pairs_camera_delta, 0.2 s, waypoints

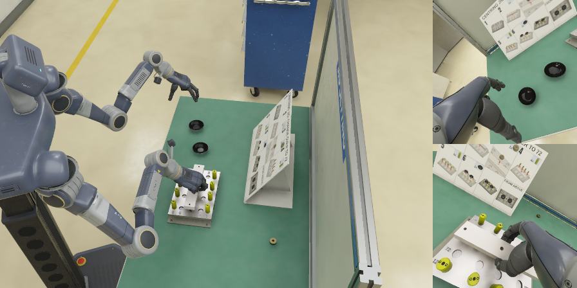R -86 167 1667, 4 53 85, 99 10 -11, 35, tips 16 21 124, 23 71 125, 7 71 125, -10 42 56, -22 41 51. L -150 -206 1921, 2 69 72, -100 -1 3, 96, tips 15 12 123, 23 -106 124, 6 -106 125, -10 -40 66, -21 -39 60. Base. Camera 1394, -2 -69 -72

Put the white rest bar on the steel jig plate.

R: position x=+0 y=+3 z=+3 grip=-15 thumb thumb_x=+2 thumb_y=+25 thumb_z=-7 index index_x=-1 index_y=-12 index_z=-3 middle middle_x=-1 middle_y=-11 middle_z=-4 ring ring_x=+0 ring_y=+0 ring_z=+0 little little_x=+1 little_y=-1 little_z=+1 | L: position x=+0 y=+0 z=+0 thumb thumb_x=+0 thumb_y=+0 thumb_z=+0 index index_x=-1 index_y=+0 index_z=+0 middle middle_x=+0 middle_y=+0 middle_z=+0 ring ring_x=+0 ring_y=+0 ring_z=+0 little little_x=+0 little_y=+0 little_z=+1 | base forward=+0 left=+0 turn_left=+0.0
